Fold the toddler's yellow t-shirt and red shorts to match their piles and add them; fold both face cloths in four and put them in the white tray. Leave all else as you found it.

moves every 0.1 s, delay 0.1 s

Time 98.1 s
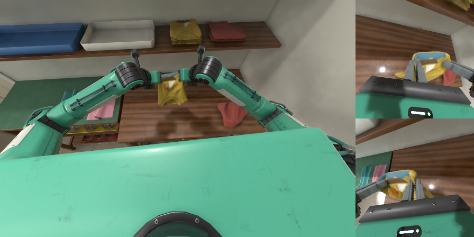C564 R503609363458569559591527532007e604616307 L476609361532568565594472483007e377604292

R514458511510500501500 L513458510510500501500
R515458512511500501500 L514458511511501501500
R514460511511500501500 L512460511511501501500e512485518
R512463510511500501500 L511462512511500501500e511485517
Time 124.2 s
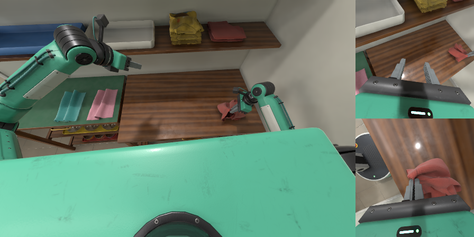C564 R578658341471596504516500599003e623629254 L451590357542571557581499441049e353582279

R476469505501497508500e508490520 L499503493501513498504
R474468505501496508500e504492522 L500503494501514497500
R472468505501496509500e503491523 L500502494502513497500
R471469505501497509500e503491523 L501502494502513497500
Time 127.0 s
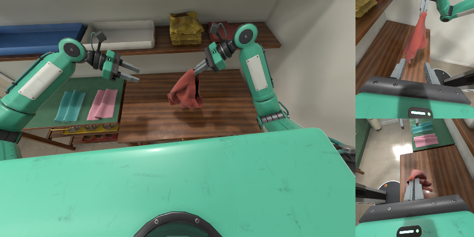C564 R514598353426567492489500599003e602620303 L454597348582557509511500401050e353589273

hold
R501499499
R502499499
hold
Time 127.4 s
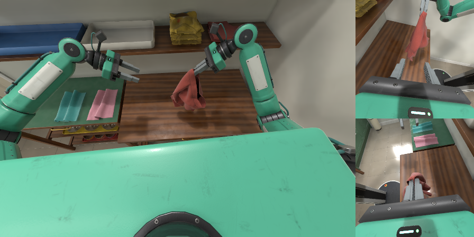C564 R514598353426567492489500599003e603620303 L454597348582557509511500401050e353589273

hold
hold
hold
hold
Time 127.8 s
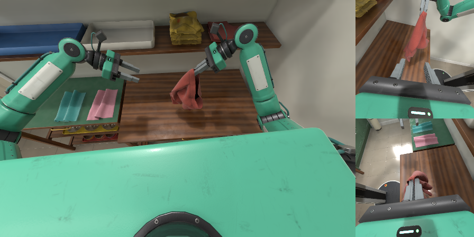C564 R514598353426567492489500599003e603620303 L454597348582557509511500401050e353589273

hold
hold
hold
hold
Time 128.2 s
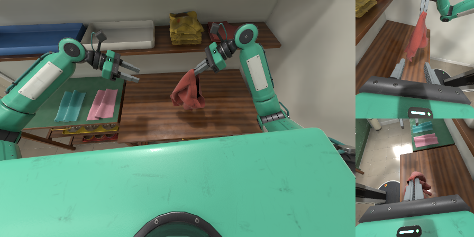C564 R514598353426567492489500599003e603620303 L454597348582557509511500401050e353589273

hold
hold
hold
hold
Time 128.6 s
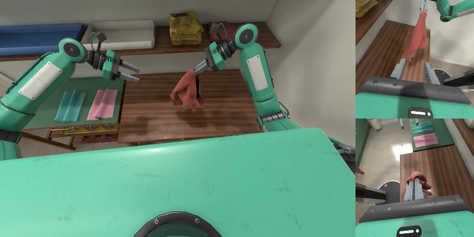C564 R514598353426567492489500599003e603620303 L454597348582557509511500401050e353589273

hold
hold
hold
hold
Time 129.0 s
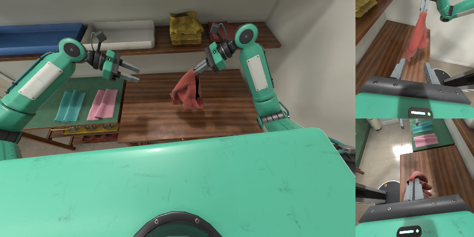C564 R514598353426567492489500599003e603620303 L454597348582557509511500401050e353589273

hold
hold
hold
hold
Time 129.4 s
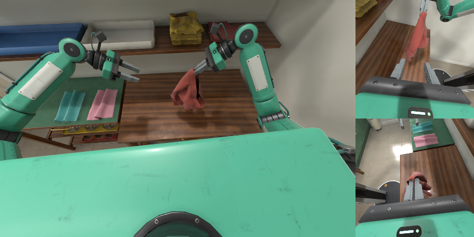C564 R514598353426567492489500599003e603620303 L454597348582557509511500401050e353589273

hold
hold
hold
hold
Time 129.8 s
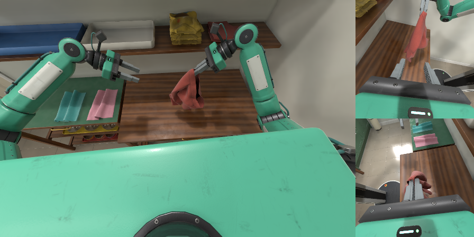C564 R514598353426567492489500599003e603620303 L454597348582557509511500401050e353589273

hold
hold
hold
hold
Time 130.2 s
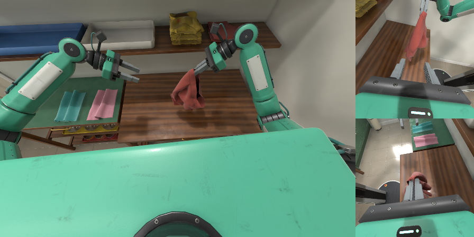C564 R514598353426567492489500599003e603620303 L454597348582557509511500401050e353589273

hold
hold
hold
hold
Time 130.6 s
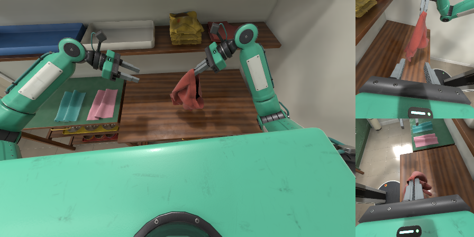C564 R514598353426567492489500599003e603620303 L454597348582557509511500401050e353589273

hold
hold
hold
hold
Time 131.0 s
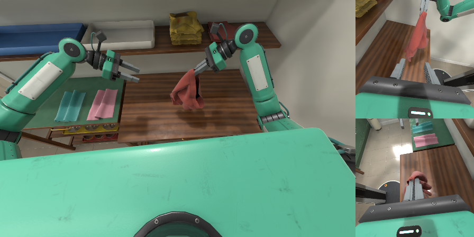C564 R514598353426567492489500599003e603620303 L454597348582557509511500401050e353589273

hold
hold
hold
hold
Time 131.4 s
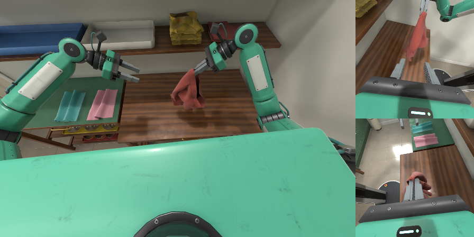C564 R514598353426567492489500599003e603620303 L454597348582557509511500401050e353589273

hold
hold
hold
hold
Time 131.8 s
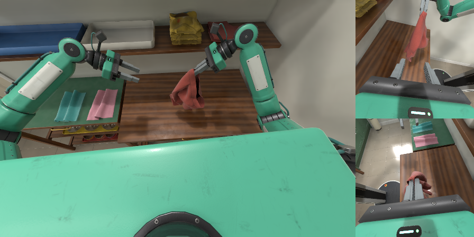C564 R514598353426567492489500599003e603620303 L454597348582557509511500401050e353589273

hold
hold
hold
hold
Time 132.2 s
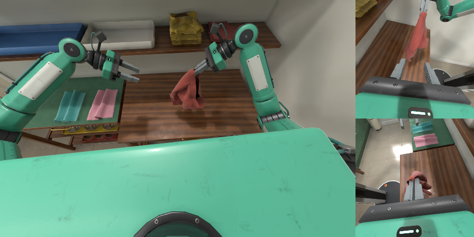C564 R514598353426567492489500599003e603620303 L454597348582557509511500401050e353589273

hold
hold
hold
hold
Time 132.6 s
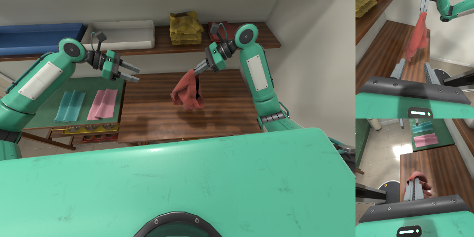C564 R514598353426567492489500599003e603620303 L454597348582557509511500401050e353589273

hold
R500498501505500498500 L504502497501497499500
R500497503510501497500 L507505496501494498503
R500497503512502496500 L508506494501493498500
